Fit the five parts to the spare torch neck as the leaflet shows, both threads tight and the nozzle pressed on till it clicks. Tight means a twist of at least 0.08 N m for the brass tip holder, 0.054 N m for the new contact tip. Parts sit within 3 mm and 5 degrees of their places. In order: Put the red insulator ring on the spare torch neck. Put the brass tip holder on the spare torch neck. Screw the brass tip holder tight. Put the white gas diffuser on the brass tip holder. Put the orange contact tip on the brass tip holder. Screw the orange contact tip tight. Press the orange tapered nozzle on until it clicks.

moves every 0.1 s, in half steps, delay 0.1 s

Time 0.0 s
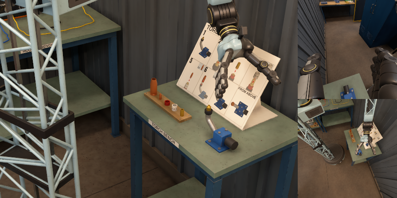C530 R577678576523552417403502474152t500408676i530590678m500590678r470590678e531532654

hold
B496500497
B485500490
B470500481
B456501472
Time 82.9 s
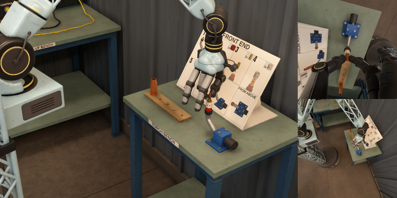C530 R555712619500600500420500440004t500485675i530595676m500512677r470595676e468567629

R500500502500560500500
R500500500500532500500
hold
Rt500511495m500482492r500499500
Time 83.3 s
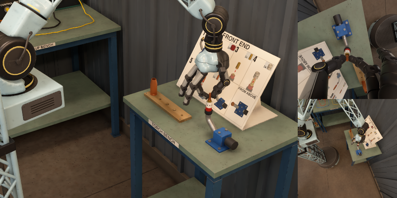C530 R555712619500600500402500482004t500484675i530595676m500512677r470595676e466570635

Rt500507498i500499500m500489496
R500500500500500500500t500505498m500492497
hold
Rm500492497
R500502500500502500500t500503499m500495498
R500502498500508500500t500501500m500499500
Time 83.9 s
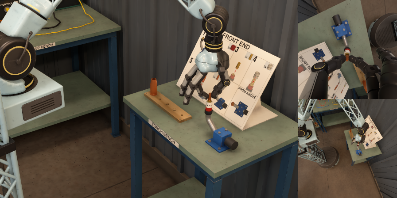C530 R555712619500600500401500483005t500484675i530593676m500513677r470594676e466570635

R500502498500502500500t500499500m500501500
R498502498500480500500
R498502498500450500500t500499500m500501500
R500502498500422500500t500499500m500501500
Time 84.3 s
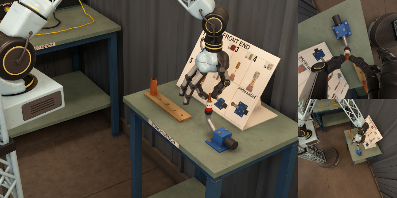C530 R555712619500600500402500480008t500482675i530593676m500514678r470594676e466570635

R500500500500406500500t500498500m500502500
R500500500500400500500t500498500
R500498500500398500500
R502498500500398500500i500512494m500502500r500511494e511484445
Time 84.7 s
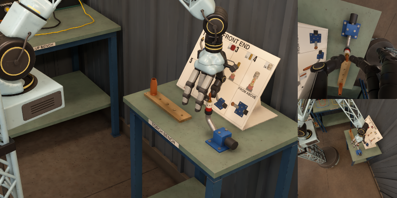C530 R555713619500600500433500426012t500480676i530594676m500516678r470594676e468567627

R502498498500398500500i500517491m500502500r500517491
R500500498500398500500i500521488m500502500r500522487
R500500500500400500500i500518488r500518489
R500500502500400500500i500514490r500513490
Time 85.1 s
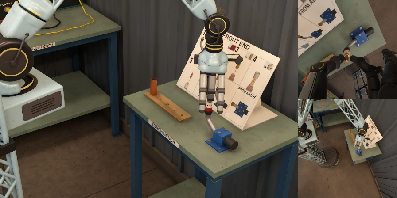C530 R555712619500600500502500400014t500480676i530610668m500518678r470610668e470564616

R500500500502400500500r500508494
R500500500502398500500i500504496
R500498500500398500500r500503497
R500498500500400500500i500502498r500504496
